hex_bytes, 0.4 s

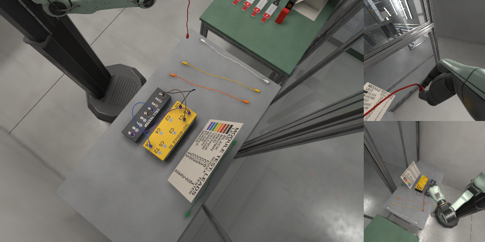R -20 649 650, -1 58 -81, 33 -77 -55, 0, tips 18 43 148, 22 69 151, 8 55 75, -14 52 67. Base. Camera 1289, 0 98 22, 100 0 0

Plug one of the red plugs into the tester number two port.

AA542581283F8F390CFFF800800800800800800800800800800800800800800800
